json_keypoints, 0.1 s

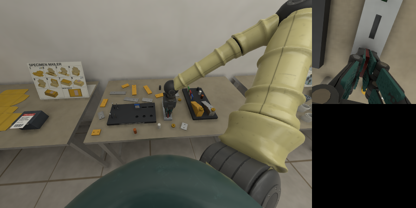R 494 -334 51, 0 0 -100, -43 -90 0, 7. Base. Head -28 47. Camera 121 -38 653, 60 -32 -73, -47 -88 0
{"arm": {"points": [493.5, -334.2, 170.9, 499.6, -321.7, 50.9, 487.8, -346.3, 50.9]}, "base": [0.0, 0.0, 0.000], "head": [-0.488, 0.824]}

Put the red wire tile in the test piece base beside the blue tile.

{"arm": {"points": [493.6, -334.4, 183.3, 498.1, -325.1, 63.3, 489.4, -343.1, 63.3]}, "head": [-0.487, 0.824]}
